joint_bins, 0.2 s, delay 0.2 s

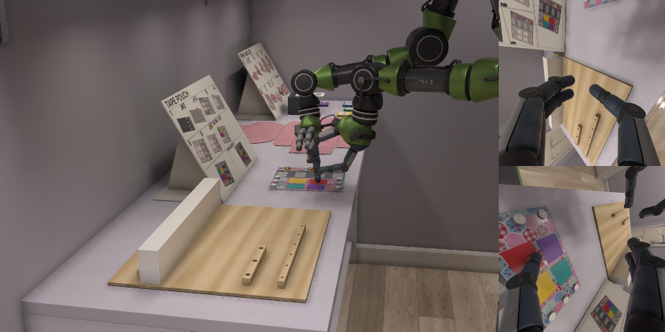R joints -19 12 68 14 -90 -80, 437 50 75, -26 76 -60, 7 63 77, 126, tips 0 -72 147, 12 74 147, -12 74 147. L joints -14 -32 119 -4 -80 28, 365 207 124, 72 18 -67, -65 -16 -74, 22, tips 0 20 145, 12 -19 147, -12 -19 147. Torso joints 777. Base. Camera -82 1583 562, 40 -87 -29, -91 -41 -3

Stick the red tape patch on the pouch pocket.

129 135 115 128 133 126 254 128 128 128 128 128 128 128 128 128 128 128 128 128 128 128 44 128 128 128 128 128 128 128 128 128 128 128 128 128
